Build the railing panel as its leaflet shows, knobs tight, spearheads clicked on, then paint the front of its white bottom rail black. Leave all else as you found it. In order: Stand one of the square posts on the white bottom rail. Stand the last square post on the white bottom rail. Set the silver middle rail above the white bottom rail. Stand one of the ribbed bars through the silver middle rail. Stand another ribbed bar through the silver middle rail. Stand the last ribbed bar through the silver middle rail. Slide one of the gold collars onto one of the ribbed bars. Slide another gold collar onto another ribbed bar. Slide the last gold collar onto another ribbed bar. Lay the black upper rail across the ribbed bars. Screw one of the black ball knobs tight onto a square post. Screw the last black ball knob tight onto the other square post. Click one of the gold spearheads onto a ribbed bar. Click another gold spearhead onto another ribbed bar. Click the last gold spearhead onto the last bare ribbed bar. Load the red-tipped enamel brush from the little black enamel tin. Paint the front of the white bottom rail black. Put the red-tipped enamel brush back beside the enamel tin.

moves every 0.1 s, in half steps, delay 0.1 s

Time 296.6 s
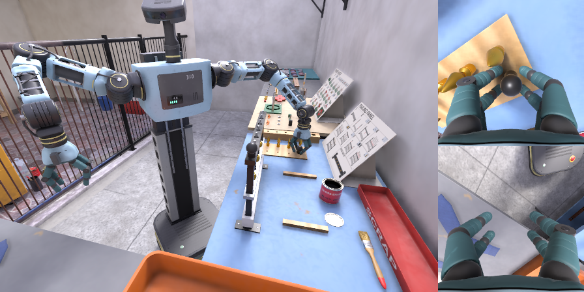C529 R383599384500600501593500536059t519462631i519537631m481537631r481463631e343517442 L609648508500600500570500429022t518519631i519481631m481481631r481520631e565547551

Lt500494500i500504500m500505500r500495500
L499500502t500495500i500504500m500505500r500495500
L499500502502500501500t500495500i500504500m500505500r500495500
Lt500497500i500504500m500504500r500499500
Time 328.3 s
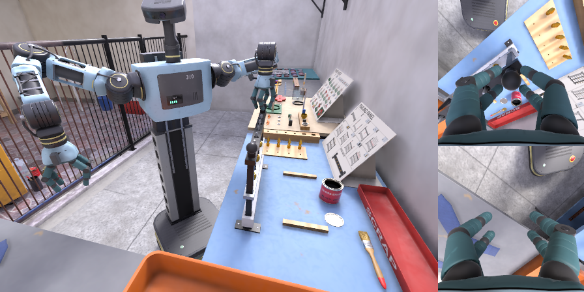C529 R383599384500600501593500536059t519462631i519537631m481537631r481463631e343517442 L548573479500600500579500562028t519522631i519478631m481478631r481522631e564537551

Lt500495500i500505500m500505500r500496500
Lt500495500i500505500m500505500r500496500
Lt500499500i500501500m500501500r500499500
Lt500492497i500513495m500512495r500486495
Lt500484492i500525487m500524487r500475487
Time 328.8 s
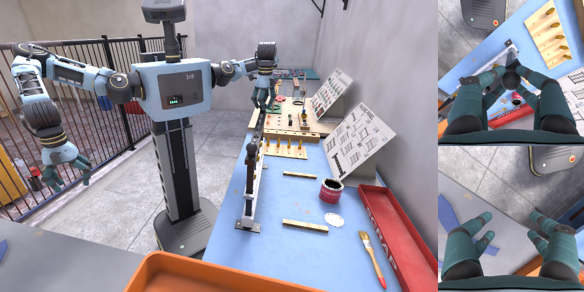C529 R383599384500600501593500536059t519462631i519537631m481537631r481463631e343517442 L548573479500600500579500562015t519516631i519484631m481484631r481515631e564537551

Lt500484492i500525487m500524487r500475486
L499498502500526500500t500485492i500525486m500523487r500474485
L499498502500570500500t499486494i500524487m500522489r500475486
L499498502500612500500t499487494i500524486m500522488
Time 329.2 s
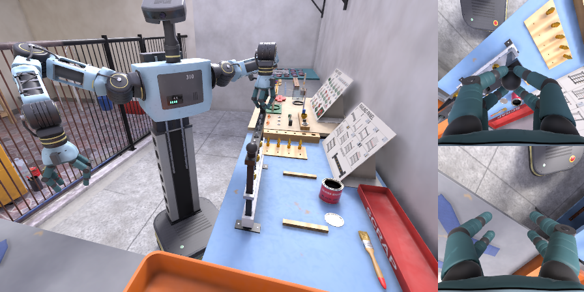C529 R383599384500600501593500536059t519462631i519537631m481537631r481463631e343517442 L548573479500600500580500560006t520511628i519488629m481489629r481511629e564537551

L498498504500638500500m500522487r500475485
L499500502498650499500t499488493i500526484m500524485r500472483
L499500502498654499500t499486492i500528482m500527483r500470480
L501500503498656499500t499485492i500529481m500524484r500469480
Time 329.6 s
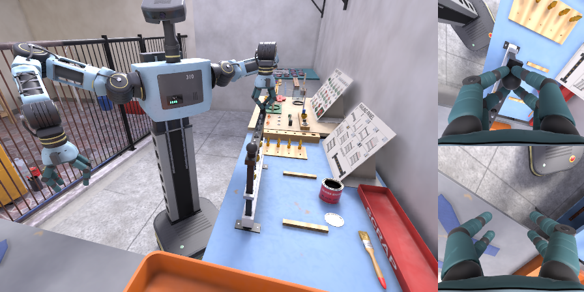C529 R383599384500600501593500536059t519462631i519537631m481537631r481463631e343516442 L548573479500600500599500510002t520508627i519490629m481492628r481511629e564537551

L501500503501658498500t498487493m500522485r500472481
L501500503501658498500t498488494i500527482m500521486r500473482
L499502502501658498500t498490495i500526484m500519488r500475484
L499502502498656499500t499491495i500524485r500476485
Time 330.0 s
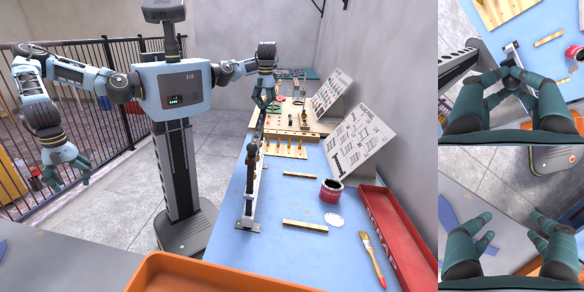C529 R383599384500600501593500536059t519462631i519537631m481537631r481463631e343517442 L548573479500600500567500425000t520505626i519491628m481496626r481508628e564538551

L499502502498656499500t499492496i500523487m500517490r500477487
L500502500498656499500i500522487m500516490r500478487
L500502500501656498500t498493497i500521488m500515491r500479488
L500502500501656498500r500480488
